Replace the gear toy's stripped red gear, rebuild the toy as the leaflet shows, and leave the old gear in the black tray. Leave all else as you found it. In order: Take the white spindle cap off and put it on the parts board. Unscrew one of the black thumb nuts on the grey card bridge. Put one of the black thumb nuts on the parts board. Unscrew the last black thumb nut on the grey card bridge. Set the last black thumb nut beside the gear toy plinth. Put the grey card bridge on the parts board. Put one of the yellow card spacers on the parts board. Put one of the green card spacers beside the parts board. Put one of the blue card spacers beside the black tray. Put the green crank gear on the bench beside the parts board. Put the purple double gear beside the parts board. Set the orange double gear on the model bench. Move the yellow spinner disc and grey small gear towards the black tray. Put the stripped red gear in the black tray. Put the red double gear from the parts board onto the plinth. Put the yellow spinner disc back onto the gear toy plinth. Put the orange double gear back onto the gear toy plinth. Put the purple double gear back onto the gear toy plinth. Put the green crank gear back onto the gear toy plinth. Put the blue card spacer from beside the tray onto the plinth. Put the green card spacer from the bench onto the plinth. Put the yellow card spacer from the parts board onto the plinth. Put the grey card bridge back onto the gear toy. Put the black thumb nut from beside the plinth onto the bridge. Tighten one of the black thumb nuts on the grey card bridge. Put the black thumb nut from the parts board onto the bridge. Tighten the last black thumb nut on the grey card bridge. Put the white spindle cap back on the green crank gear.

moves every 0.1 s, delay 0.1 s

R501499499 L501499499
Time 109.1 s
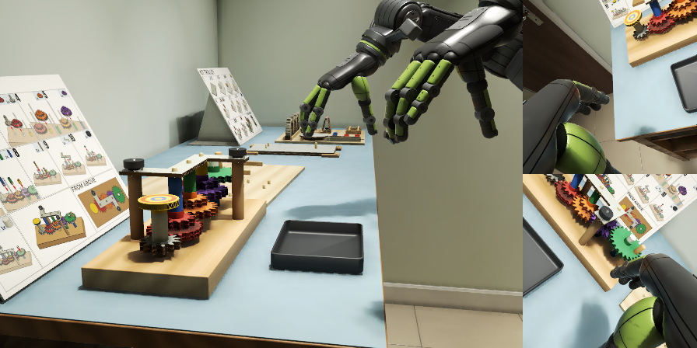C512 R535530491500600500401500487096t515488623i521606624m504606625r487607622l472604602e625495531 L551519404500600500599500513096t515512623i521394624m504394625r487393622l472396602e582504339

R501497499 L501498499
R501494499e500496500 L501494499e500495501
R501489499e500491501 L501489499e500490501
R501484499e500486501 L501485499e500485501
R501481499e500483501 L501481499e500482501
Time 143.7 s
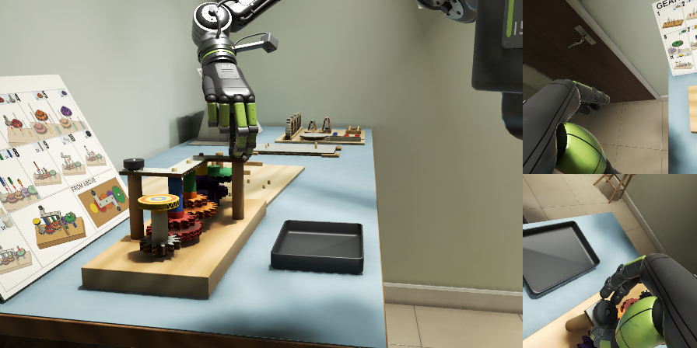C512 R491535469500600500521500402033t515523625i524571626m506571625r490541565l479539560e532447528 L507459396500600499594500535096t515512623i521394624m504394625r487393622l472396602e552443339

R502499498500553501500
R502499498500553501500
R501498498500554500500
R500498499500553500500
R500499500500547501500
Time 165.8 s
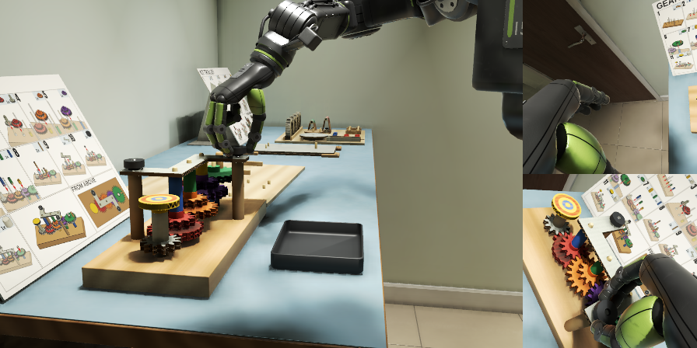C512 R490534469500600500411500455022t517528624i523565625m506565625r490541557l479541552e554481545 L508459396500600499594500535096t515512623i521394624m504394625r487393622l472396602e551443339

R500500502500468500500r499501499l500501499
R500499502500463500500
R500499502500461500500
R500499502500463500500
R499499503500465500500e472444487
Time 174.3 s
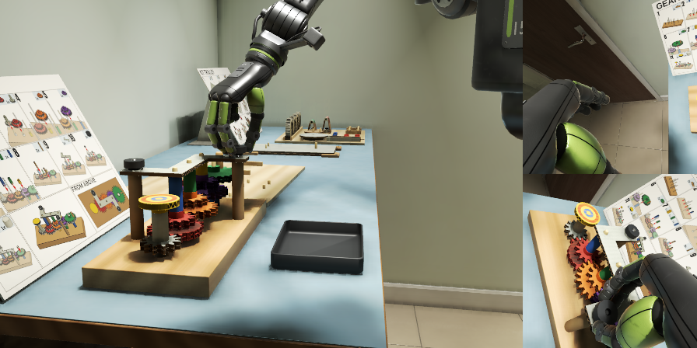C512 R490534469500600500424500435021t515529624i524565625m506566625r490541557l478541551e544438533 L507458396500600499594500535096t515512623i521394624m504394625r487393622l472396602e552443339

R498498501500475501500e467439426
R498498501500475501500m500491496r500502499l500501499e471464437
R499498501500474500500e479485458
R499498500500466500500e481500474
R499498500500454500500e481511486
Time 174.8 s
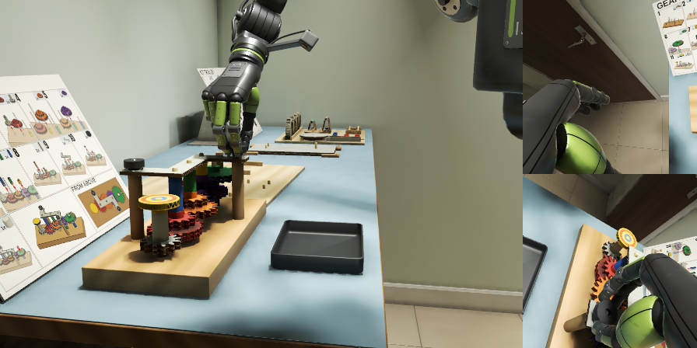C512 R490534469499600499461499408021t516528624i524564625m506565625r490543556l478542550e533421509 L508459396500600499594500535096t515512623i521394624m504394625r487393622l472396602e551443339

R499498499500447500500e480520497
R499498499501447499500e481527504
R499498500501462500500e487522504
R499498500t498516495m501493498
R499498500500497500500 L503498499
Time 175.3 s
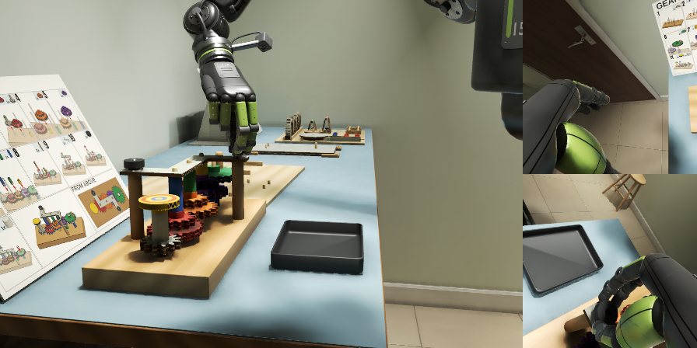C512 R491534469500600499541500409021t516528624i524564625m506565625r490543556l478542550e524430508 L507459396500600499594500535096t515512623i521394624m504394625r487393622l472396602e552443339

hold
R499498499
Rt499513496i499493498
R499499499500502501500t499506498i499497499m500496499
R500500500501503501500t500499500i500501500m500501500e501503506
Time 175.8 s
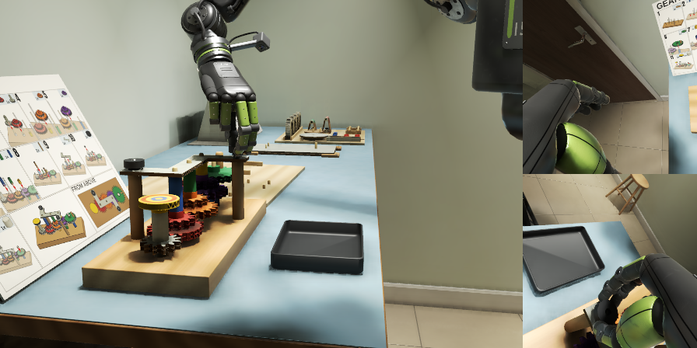C512 R491534469500600499541499409022t515529624i524565625m507566625r490543556l478542550e523430507 L508458396500600499594500535096t515512623i521394624m504394625r487393622l472396602e552443339

R500500500501504500500t500498500i500502500m500503500e502505509
R500500500500505500500t500496500i500504500m500504500e502504508
R500499500500520500500t500496500i500504500m500504500e510498513
R501498499500541501500
R502498498500553501500m500501500
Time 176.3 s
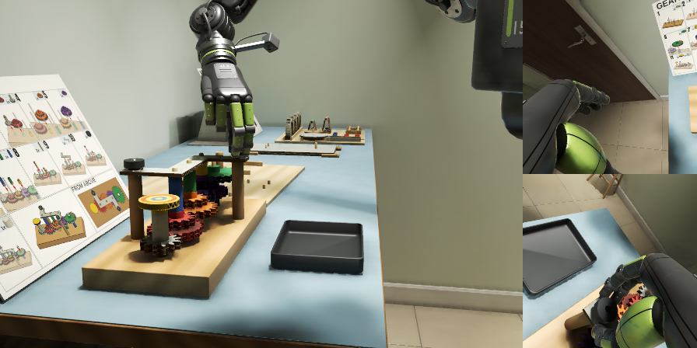C512 R490534469500600500517500402032t515524624i524570626m507571626r490543556l478542550e526431512 L507459396500600499594500535096t515512623i521394624m504394625r487393622l472396602e551443339

R503498499500556500500r500498502l500499502
R502498499500556500500m500499500r500499504l500499503
R501499499500555500500r500497505l501498506
R501499499500554500500r500499506l501499503
R502499499501554500500
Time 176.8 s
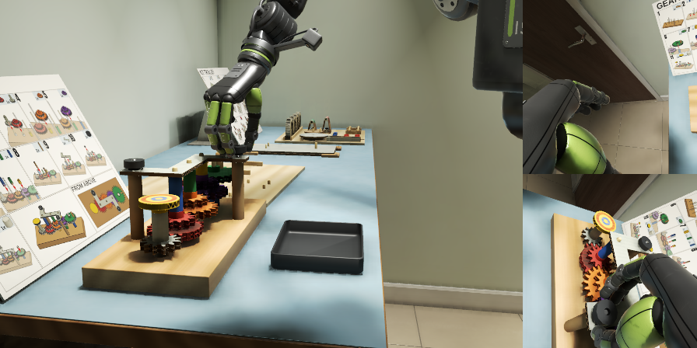C512 R490534469500600499423500436032t515523624i524570626m507571626r490540560l478540555e539427523 L508458396500600499594500535096t515512623i521394624m504394625r487393622l472396602e552443339

R501499499501554501500r500500504l500500502e487524505
R501499500501555501500r500500502e472516486
R500498499501555500500r500500502
R499498498500555500500l500500502
R500500497500541501500
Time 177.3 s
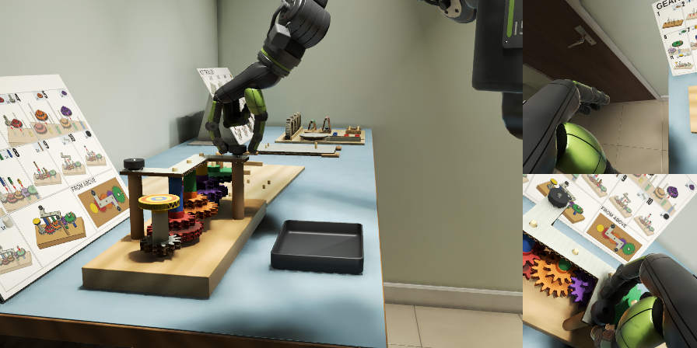C512 R490534470500600499410500544032t515523624i524570626m507571626r490540566l478540558e526436516 L507458396500600499594500535096t515512623i521394624m504394625r487393622l472396602e552443339

R501500497501518501500
Rl501499501
R502498500500500500500
hold
R501499499
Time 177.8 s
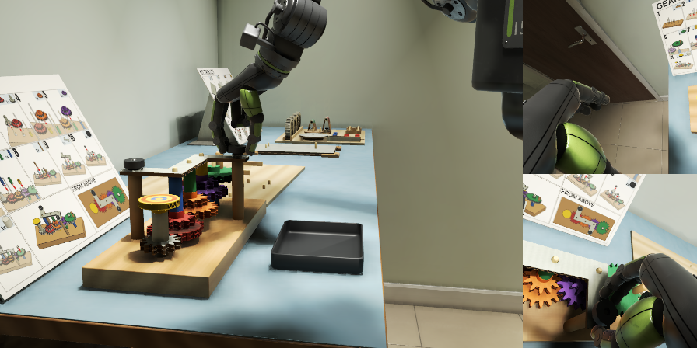C512 R490534470499600500419500558032t515523624i524570626m507571626r490540566l479539560e523436512 L508458397500600499594500535096t515512623i521394624m504394625r487393622l472396602e551443339

Re500510508
Re501522517
Re502527520
R501499500e502528519
Re502527516
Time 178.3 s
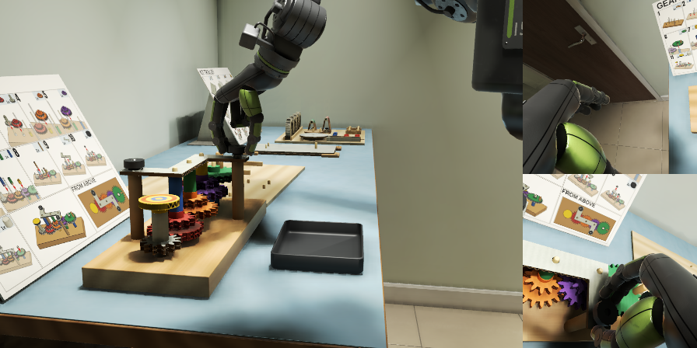C512 R490534470500600500419500558032t515523624i524570626m507571626r490540566l479539560e523444518 L507459396500600499594500535096t515512623i521394624m504394625r487393622l472396602e552443339

Re502525513
Re502524510
Re503519510
R501499500
hold
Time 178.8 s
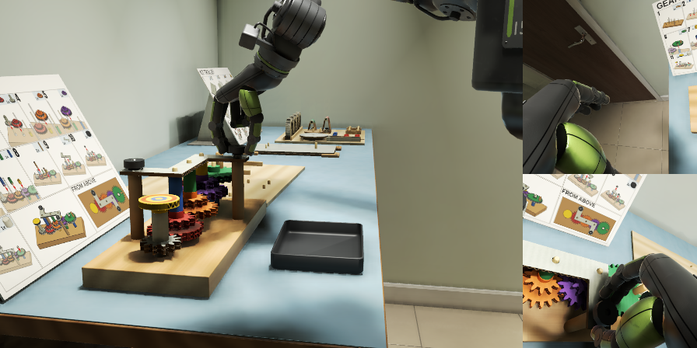C512 R490534470500600500419500558032t515523624i524570626m507571626r490540566l479539560e524457524 L507459396500600499594500535096t515512623i521394624m504394625r487393622l472396602e552443339

hold
hold
R502499499500498500500t500504500i500494500m500494500
R502499499500497500500e501496500
R502498499500496500500t500504501i500495500m500495500e502494501
R502498498500495500500t500499500i499499499m500499499e502495501
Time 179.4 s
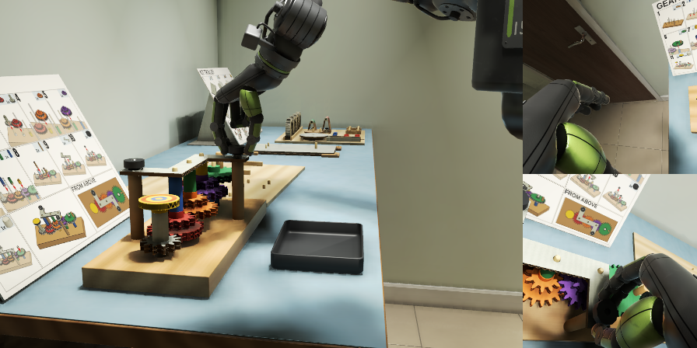C512 R490534470500600500416500555025t515526625i524566626m507566626r490540566l479539560e525456525 L507458396500600499594500535096t515512623i521394624m504394625r487393622l472396602e552443339

R502497498500493500500t501506498i499496499m499496498r500500499l500500499e504494502
R501496498500488500500t501512496i499493498m499493497r500500497l500500497e508491506
R502496499500474500500t501516496i499491498m500491497l501500497e521496518
R502496500500460500500r500500497
R502496500500457500500t501515496i499491498m500491497r500500497l501501497
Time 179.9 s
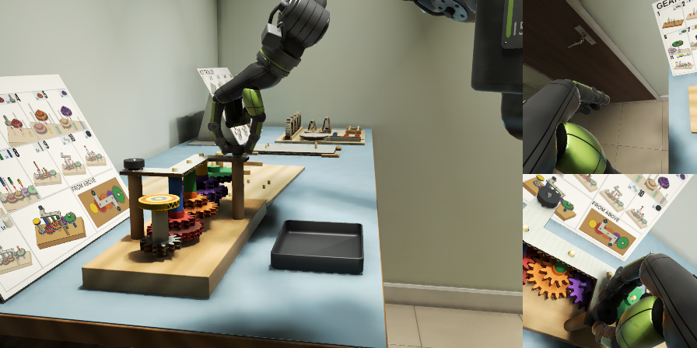C512 R490534469501600501404500526022t515528624i524565625m506565625r490540563l479539557e530453529 L507459396500600500594500535096t515512623i521394624m504394625r487393622l472396602e552443339

R502497500500462501500e541535531
R501497499500464501500t500514496i498490497r500500497l500500498
R501497498500465500500r500501497l500500498
R501497499499466500500
R501497500500465500500
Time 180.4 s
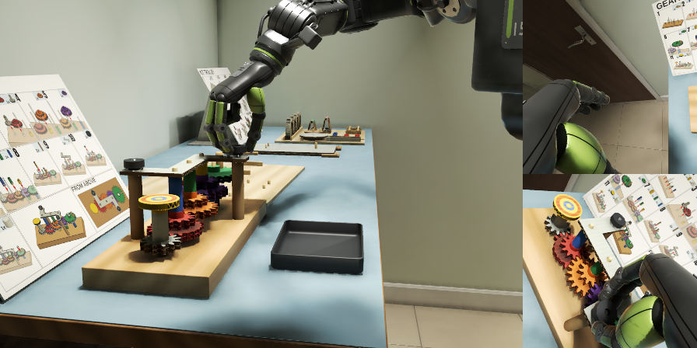C512 R490534469500600500410500457022t516528624i524564625m506565626r490540559l479540553e551473544 L508458396500600499594500535096t515512623i521394624m504394625r487393622l472396602e552443339

R502497500500463500500i499491497r500501498l500501499
R502497499500462500500
R502497499500461500500
R502499500500461500500t500516496i499492498r499501499l500501499
R501499501500462500500e474459487
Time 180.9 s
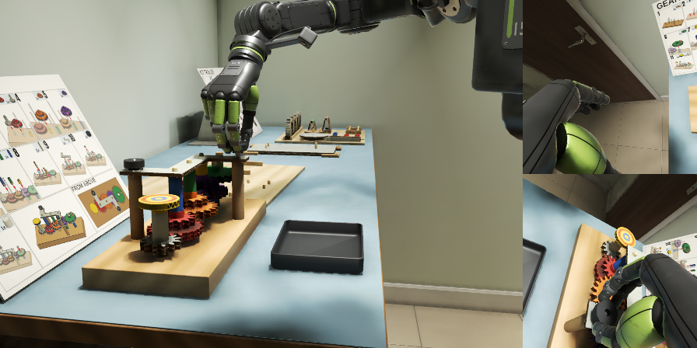C512 R490533469500600500466500406022t515527624i524564625m506565625r490542557l478541552e548469543 L508458396500600499594500535096t515512623i521394624m504394625r487393622l472396602e552443339

R500499501500461500500
R501499500500455500500
R502498500499455500500t500514496m500492497r500501500
R502498499499473500500t500512497i498492498
R502499499499491500500i498493498m500493497
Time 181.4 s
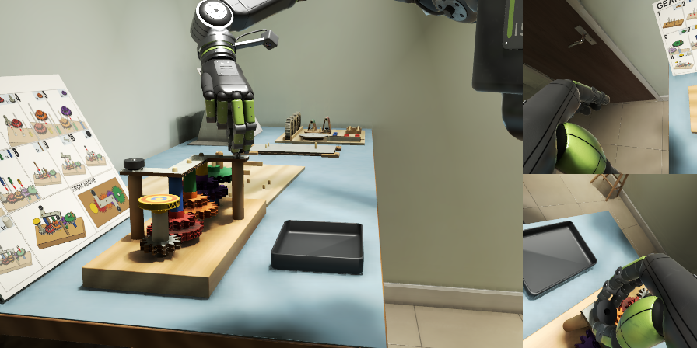C512 R490533469500600500535500406022t515528624i524564625m506565626r490543556l478542551e533455532 L507459396500600499594500535096t515512623i521394624m504394625r487393622l472396602e552443339

Rt500511497
Ri499494498
R502499500501500500500
Rt500515496i499493498
Rt501516495m500492497
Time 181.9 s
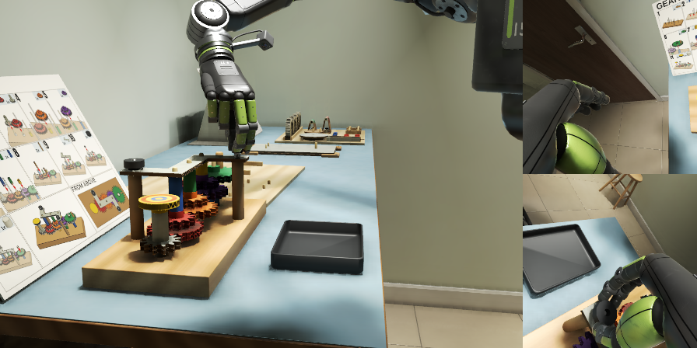C512 R490533469500600499536500407022t515527624i524564625m506565625r490543556l478542551e533455532 L508458396500600499594500535096t515512623i521394624m504394625r487393622l472396602e552443339

R501497500i498492498
R501496500
R501495500m499492497
R502494499
R502494499
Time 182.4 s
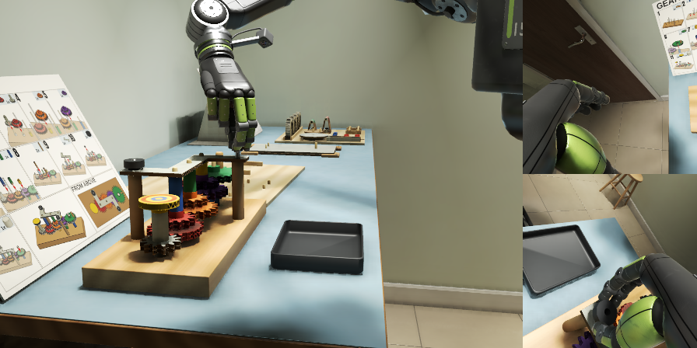C512 R490532469500600500536500407022t515528624i523564626m506565625r490543556l478542551e533455532 L508458396500600499594500535096t515512623i521394624m504394625r487393622l472396602e552443339

R502495499
hold
hold
hold
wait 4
R502493500500505500500
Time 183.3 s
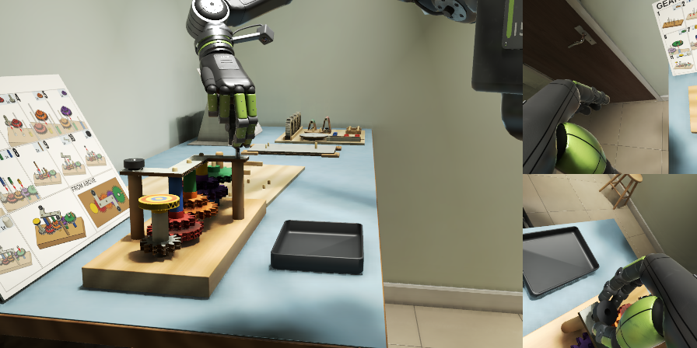C512 R490531469500600500536500407022t515528624i523564626m506565625r490543556l478542551e533455532 L508459396500600499594500535096t515512623i521394624m504394625r487393622l472396602e552443339

R502487503500513500500
R504488514501523501500
R506492524501530500500
R506498529499532500500e550568529
R505504535499532500500e549576516
